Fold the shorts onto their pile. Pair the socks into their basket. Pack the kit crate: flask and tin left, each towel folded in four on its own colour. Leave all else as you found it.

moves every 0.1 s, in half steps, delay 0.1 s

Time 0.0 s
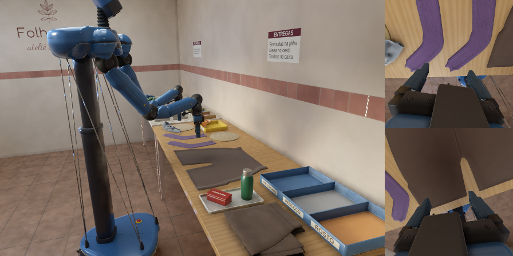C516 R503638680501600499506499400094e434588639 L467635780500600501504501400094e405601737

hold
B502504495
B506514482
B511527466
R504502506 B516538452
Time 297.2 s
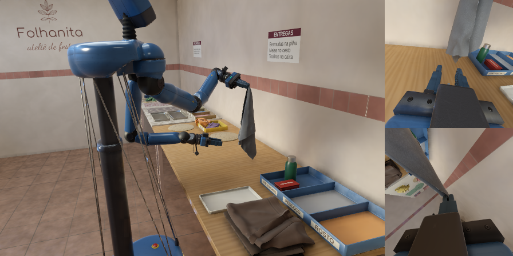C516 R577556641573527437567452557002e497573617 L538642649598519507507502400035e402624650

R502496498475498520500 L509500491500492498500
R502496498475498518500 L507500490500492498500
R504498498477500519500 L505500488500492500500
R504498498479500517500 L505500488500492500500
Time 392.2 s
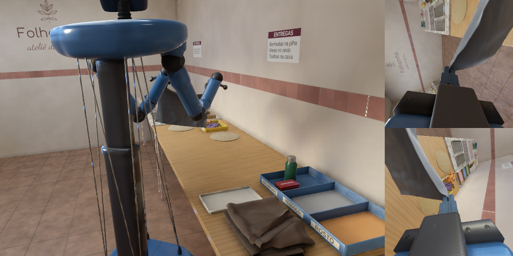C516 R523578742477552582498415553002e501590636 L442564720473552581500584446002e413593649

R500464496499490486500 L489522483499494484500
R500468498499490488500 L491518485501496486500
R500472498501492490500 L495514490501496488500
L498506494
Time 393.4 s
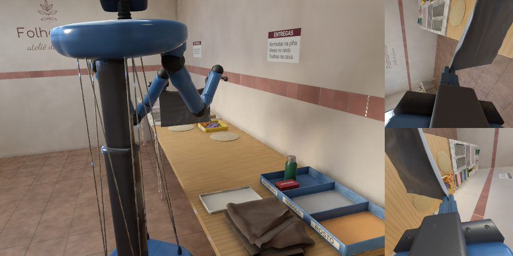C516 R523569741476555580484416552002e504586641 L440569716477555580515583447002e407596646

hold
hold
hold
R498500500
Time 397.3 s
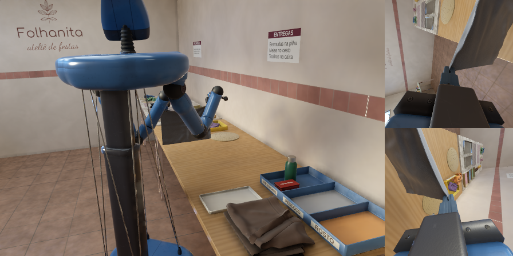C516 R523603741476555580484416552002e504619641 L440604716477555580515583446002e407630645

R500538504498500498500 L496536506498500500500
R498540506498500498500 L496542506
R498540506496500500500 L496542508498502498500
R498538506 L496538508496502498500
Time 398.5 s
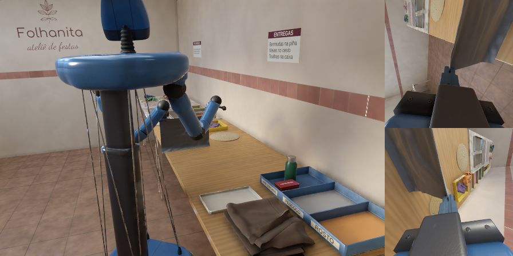C516 R521623749477561576483420558002e500621641 L436623724478560577515580442002e396634644

R492518524496500498500 L494518526
R492520524 L492520524498500498500
R490524525498500500500 L492522526496500498500
R488528527498500500500 L492526526
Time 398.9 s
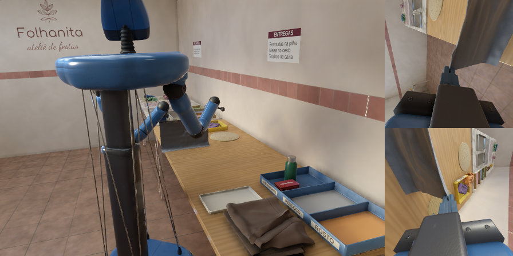C516 R519627754478562575482422560002e500619644 L435627730478562575516578440002e395634646

R490528529498500498500 L490528525498500500500
R492528528498500498500 L490528525
R492528526498500500500 L490528525498500498500
R494528524498500500500 L492528524
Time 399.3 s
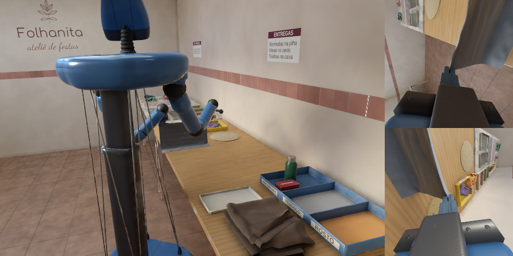C516 R517634761478564574481423561002e499617647 L433634736479564574516577438002e394634647

R495526522 L492526524498502500500
R493528522 L492528524
R493530522498502500500 L492528524498500500500
R492528524 L492528524
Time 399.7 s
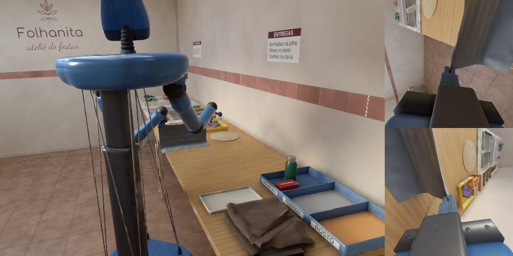C516 R516641766478565573481424562002e498614650 L431640742479565573516576437002e393634648

R492526524498500498500 L492526524
R493526522 L493526522500500498500
R493524522 L493524522
R495520520 L495522520498500500500
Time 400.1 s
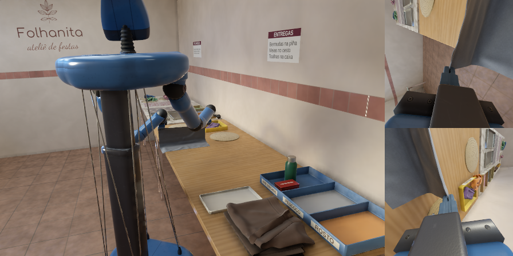C516 R514647771478566572481425563002e498611654 L430646747479565573517576437002e392634649

R495516518498500500500 L499520516
R495514514 L499516514
R497510508 L497510512
R500506502 L498504506
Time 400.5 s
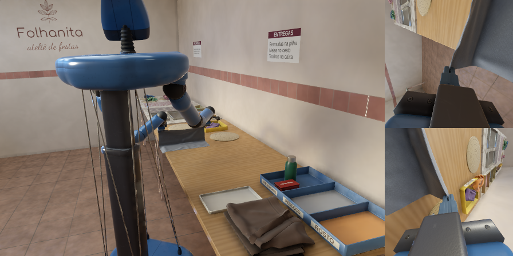C516 R513651776478566572481425564002e498606659 L429651751479566572517575436002e392633651

hold
hold
hold
hold
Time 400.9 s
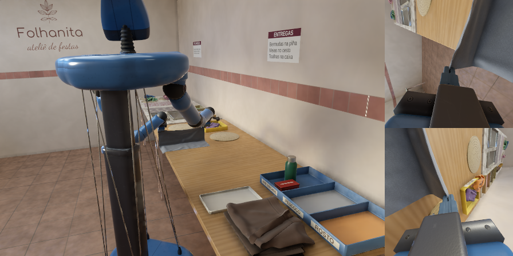C516 R513652776478566572481425564002e498606659 L429652752479566572517575436002e392633651

hold
hold
L498498500
hold
hold
L500500500
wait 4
R502500498 L500500496
R502502494 L501502490
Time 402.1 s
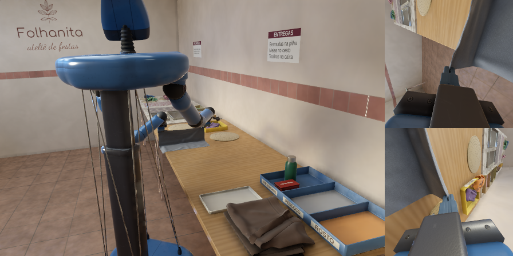C516 R513652776478566572481425564002e498606659 L429652752479566572517575436002e392633651

R505504488 L503504484
R507504484 L503506482
R507506482 L505508480
R507506480 L507508480
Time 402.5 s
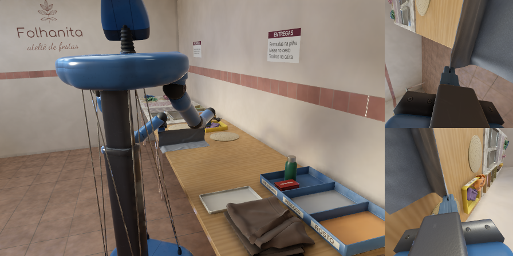C516 R514653773478566572481425564002e499608657 L429653748479566572517575436002e391634649

R507508480 L507508478
R507510482 L507508478
R507510482 L505510478
R505514480 L505514478
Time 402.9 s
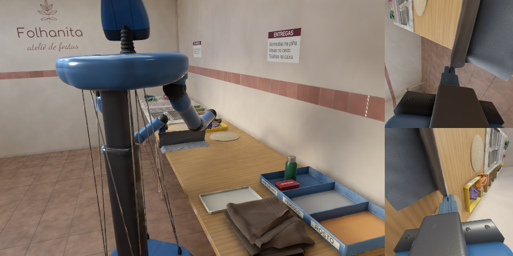C516 R516655769478566572481425564002e499612653 L431655744479566572517575436002e390635647

R505516478502500500500 L505516478
R508516476 L507518478
R509520477 L509520477502500500500
R509522479 L512520475
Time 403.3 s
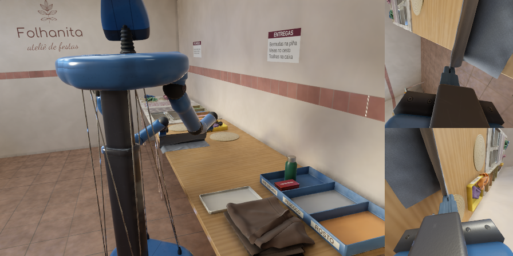C516 R517658764478566572481424563002e498616649 L433659739479566573517575437002e389636644

R507522480502500500500 L509520477
R505522482 L505522478
R505522482 L503522482500500500500
R505520482502500500500 L505522482502500500500
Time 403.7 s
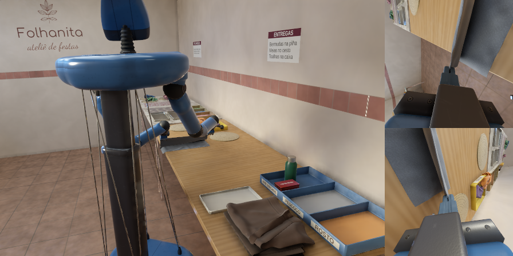C516 R519664760478565573481424562002e498619645 L434663734479565573516576437002e387636641

R505522484 L505522482
R505524484 L505524484
R505522484 L505524484502500500500
R505524484502500500500 L503524484
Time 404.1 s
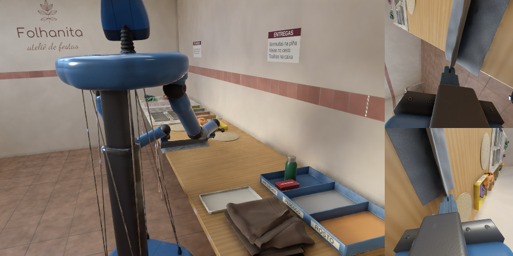C516 R520669756478564573482423562002e498621642 L436669731479564574516577438002e386637639

R503524486 L501520488
R503522488 L503518490
R505520490 L505518490
R504518492 L505518488
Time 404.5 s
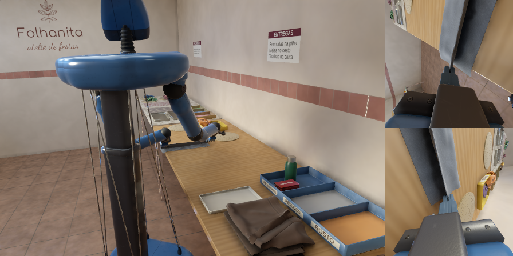C516 R521674754478563574482423561002e498622640 L436673728479563574516577439002e385637637

R503516492 L503516490
R503516490 L501516490
R503514490 L501514490
R501510492 L503514492
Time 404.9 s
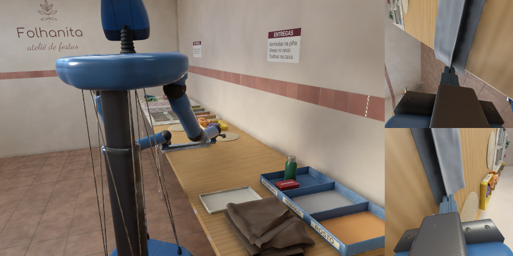C516 R522678752478564574482423561002e498623639 L437677726479563574516577439002e385637636

R500508496 L502512494
R502506498 L500508496
R502502498
hold
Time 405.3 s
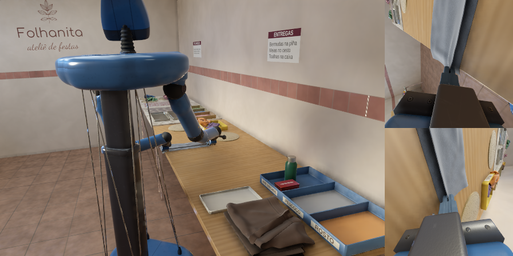C516 R522679751478563574482423561002e498623639 L437679725479563574516577439002e385637636

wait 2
R500500498 L498500498
R500500496 L498500496
R500500494 L500500494
R502498496500500500514 L502500496500500500515
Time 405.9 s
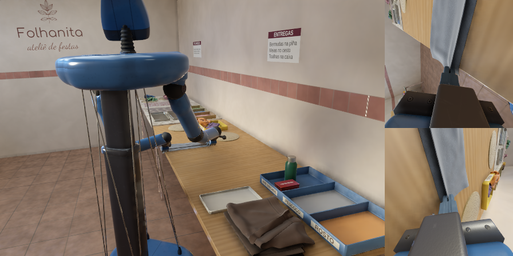C516 R522680750478564574482423561002e498623638 L437679724479563574516577439002e384638636

R502496500500500500506 L500498500500500500506
R500496502500500500510 L500496502500500500510
R498494504 L500494504
R498492506500500500508 L500492506500500500504
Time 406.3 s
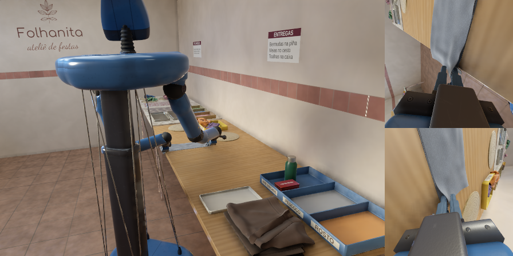C516 R522679750478564574482423561007e498623638 L437679724479563574516577439008e384638636

R500492504 L498492504
R498496502 L498496502
L498498502
hold
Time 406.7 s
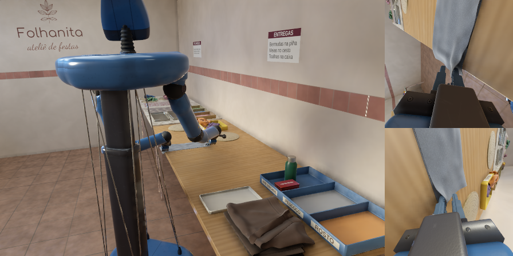C516 R522678751478564574482423561018e498623638 L437678725479563574516577439018e384637636

hold
L500500498
R502498494 L502500494
R503498488 L503498488
R505496482 L503496482
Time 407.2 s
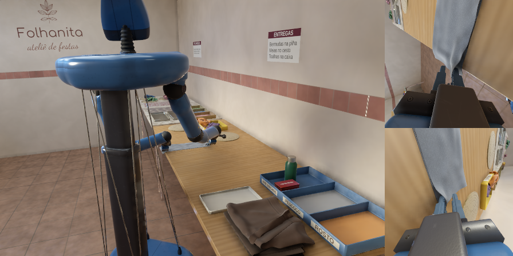C516 R522678750478564574482423561018e498623638 L437678725479563574516577439018e384637636

R508494476 L504494476
R508494470 L508494472
R508492470 L508494472
R506494474 L508494474
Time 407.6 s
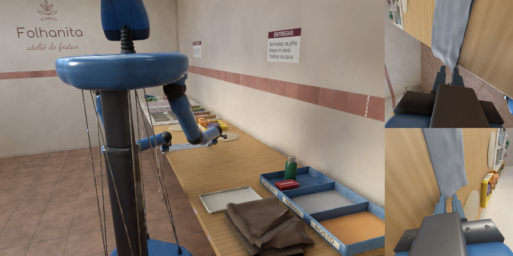C516 R523677745478564574482423561018e497626633 L438677720479563575516577439018e383638634

R505494480 L505496478
R503498488 L503500488
hold
R500500500
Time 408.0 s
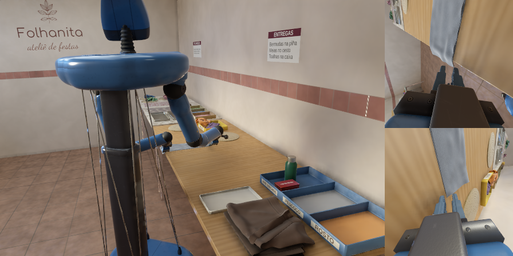C516 R524676741478564574482423561018e497628630 L440676715479563575516577439018e382638633

hold
hold
hold
R500496496 L496494498500498494500
R502494494 L492490497501496488505
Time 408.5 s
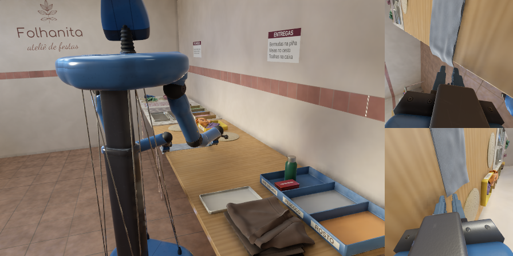C516 R524676741478564574482423561018e497628630 L440676715479563574517577439018e383638633

R505492490500502500500 L492488497499496482500
R505488488498504500500 L492486496499496478500
R505486488 L490486495500494476500
R505482488500502500500 L488486495500492472500
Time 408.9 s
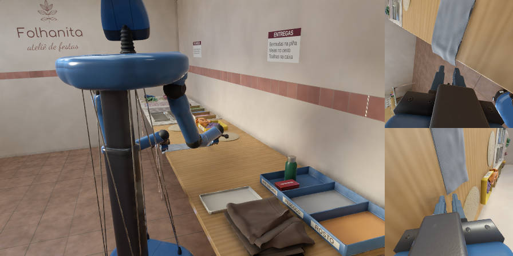C516 R526674739479564574483423562018e496629628 L438673714486566574530574439023e378638631

R505482486500504500500 L488486497500492470500
R507480484498504498500 L488486497498492468500
R507478482498504500500 L486486497498492466500
R507476482498504500500 L484486497500492466500
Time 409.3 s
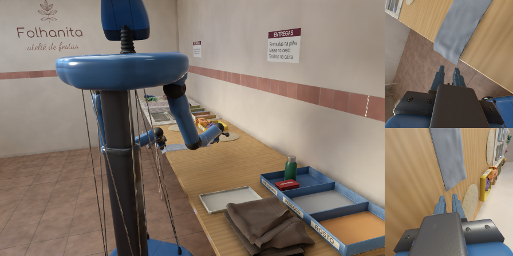C516 R527669736481565574484424563018e495630625 L435670714498569572550563441023e372639627

R507478482498504500500 L486488497500492466500
R505478484498504500500 L486490497498492466505
R505478484 L488492499498492466500
R507478482498504500500 L490496499500492466503
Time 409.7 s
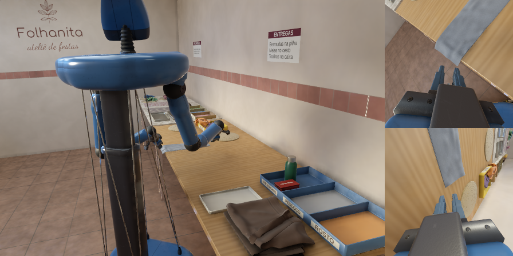C516 R528664732484566573486425564018e494632623 L432668713512568572569547444023e365638622

R509478483 L490500501496494468500
R509478485500504500500 L490502503490496469505
R511476485500504500500 L490504505488496469500
R511474485498504500500 L488504507488496469503
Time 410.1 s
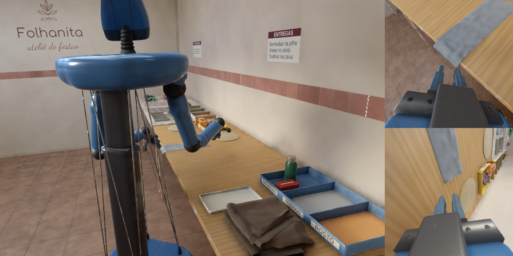C516 R530660728486566573488425565018e494632621 L430668714525567569580526446026e362637616

R513472487498504500500 L487504509488496467500
R513472487498504500500 L489504511488494467500
R513472485500504500500 L489504511488494467500
R513472483500506500500 L487506511488496467503
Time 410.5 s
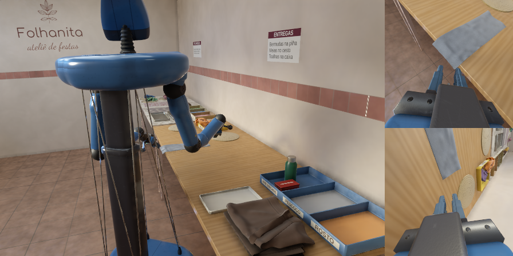C516 R533653725488567573490426567018e494632620 L428669716539566564586499448029e362637612

R511472483498506500500 L487508513486496465500
R509472485498504500500 L487508515486496465500
R509472489498504500500 L489508517488496467500
R509474491498504500500 L491510517488496469504
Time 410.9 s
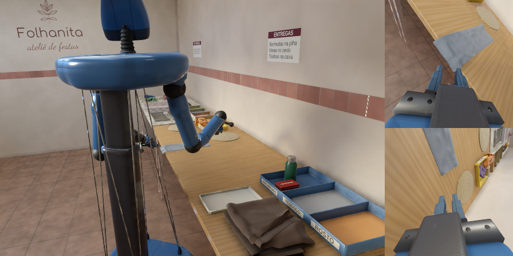C516 R536647721491568573492427568018e494633619 L425670719554559560583472452032e366637610

R511478491498504500500 L493508516488496469500
R511482491498504500500 L495506516488496469500
R509482491500506500500 L497508514484498471500
R506482492500506500500 L497508512480502473500
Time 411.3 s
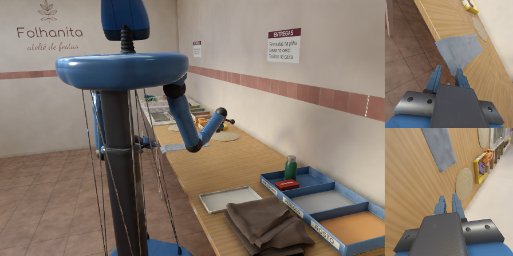C516 R538642719495569572495427569018e495632619 L424672723567550555574446460036e370638613

R504484492500504500500 L497508512478502475500
R506484494500504500500 L499510510476502474500
R506486494498506500500 L499512510476504472500
R506484494498506500500 L499512512476504472500
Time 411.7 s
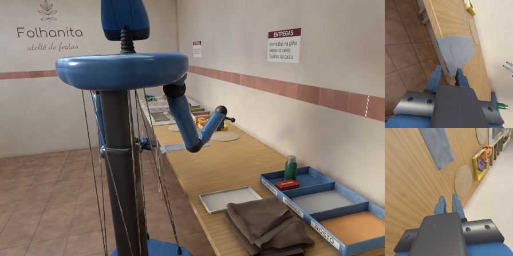C516 R539639718497569572497428569018e496632619 L423674725576545546561428468036e372638619

R504486494500504500500 L499512510476504474500
R504486494500504500500 L499512510476504474500
R504486494500506500500 L499510510476504474500
R504488494500506500500 L501508510478504475500
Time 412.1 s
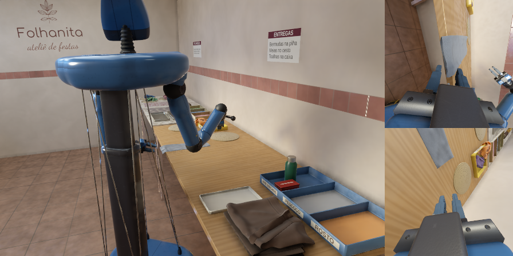C516 R540636716500569572500428569018e496632620 L423676728586536536544412482036e373639628

R502492494498504500500 L501510510479502477500
R502492494498504500500 L499510510481502481500
R502492496500504500500 L501508510483502483500
R502492498500504500500 L503506508485502483500
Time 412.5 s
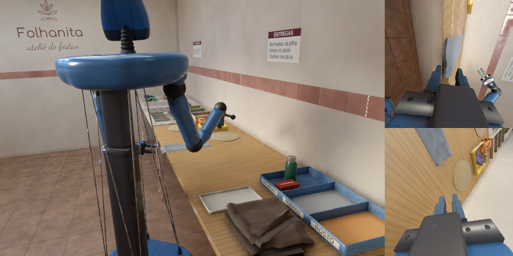C516 R541634715502570571503429570018e496632620 L423678730592525530528404495036e372638637

R502494498 L504506506489502485500
R502496500500502500500 L502504504491502489500
hold
R500498500
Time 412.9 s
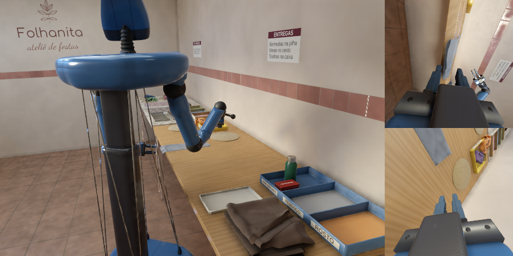C516 R542633715504570571504429570018e496632620 L424679732595518526518402504036e372637644

hold
hold
L504502500500500496500
L506504500502500494500
L510506503503500492500
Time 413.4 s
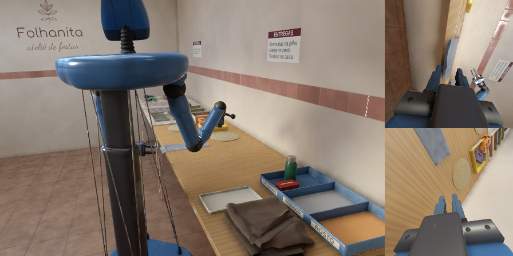C516 R542633715504570571504429570018e496632620 L424680732595517526516401503036e372637644

L512508503503500490500
L512508505503500490500
L514506505503500492500
L514504503502500494500
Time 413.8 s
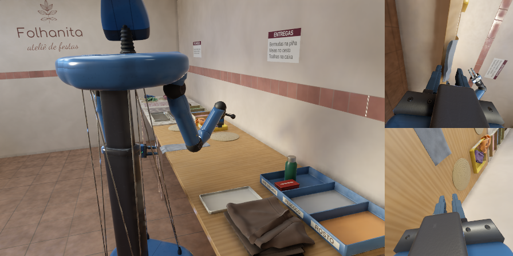C516 R542633715504570571504429570018e496632620 L427681733596509527509400501036e372636648

L514504501500500494500
L516502501
L516500503500500500500
L518500503
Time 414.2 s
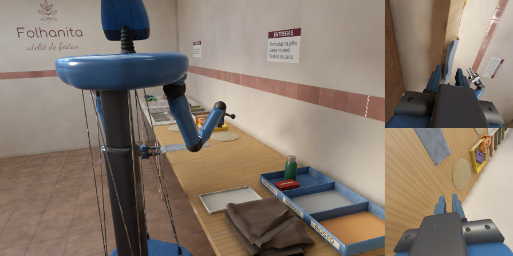C516 R542633715504570571504429570018e496632620 L430682733596506527506400501036e373635652

L518498505
L518498507
L518500507
L514502505
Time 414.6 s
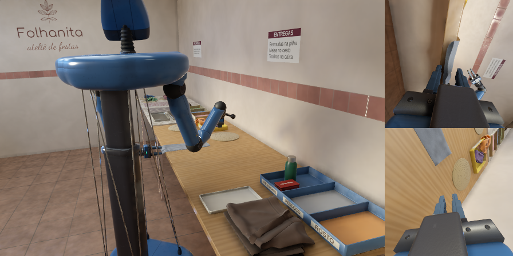C516 R542633715504570571504429570018e496632620 L434682735596506527506400501036e374635653

L510502503
L506500500
hold
hold
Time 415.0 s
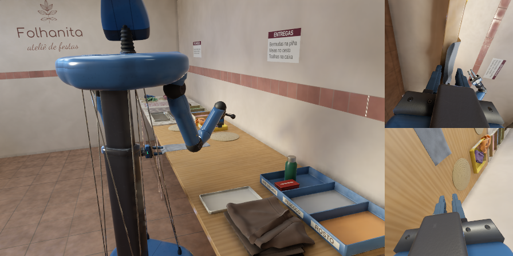C516 R542633715504570571504429570018e496632620 L436683735596506527507400501036e375635654

hold
L500500500500500500494
L500498500
hold
L500500500500500500504
L500500500500500500514
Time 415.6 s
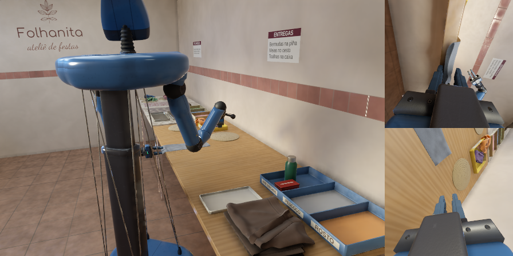C516 R542633715504570571504429570018e496632620 L436682735596506527507400501030e375635654

hold
L500498500500500500494
L502498500
L502498500500500500488
hold
L500498498500500500482
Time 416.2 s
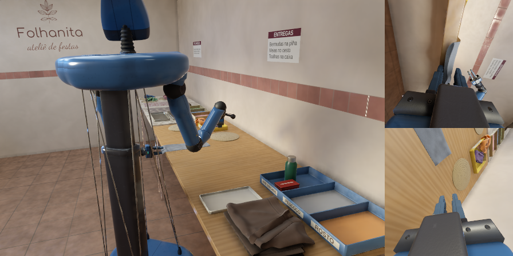C516 R542633715504570571504429570018e496632620 L436682735596506527506400501030e375635654

L502496498
L502496500500500500496
hold
hold
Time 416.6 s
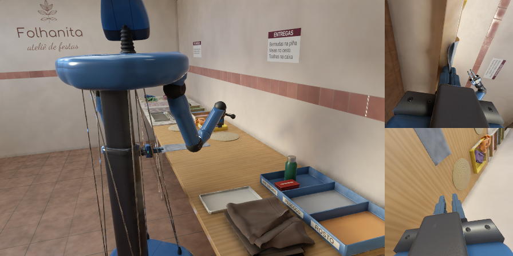C516 R542633715504570571504429570018e496632620 L437682735596506527506400501006e375635654

hold
L500498500500500500495
hold
L500502500
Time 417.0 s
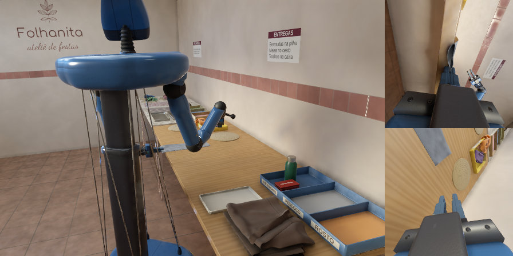C516 R542633715504570571504428570018e496632620 L437681735596506527506400501003e375635654

hold
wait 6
L502500500
hold
hold
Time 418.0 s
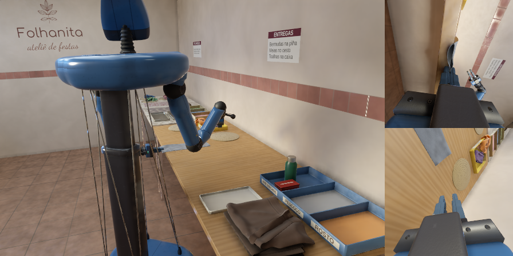C516 R541633715504570571504429570018e496632620 L437681735596506527506400501003e375635654

hold
L498496498500500504500
L496490498500500506500
L494482500497500508500
L494476500497500512500
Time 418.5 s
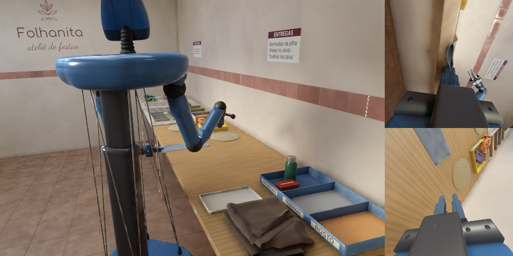C516 R542633715504570571504429570018e496632620 L437680735596509527509400501003e375635651

L492474497497500514500
L490474495497500514500
L488474495495500514500
L490474497495500514500
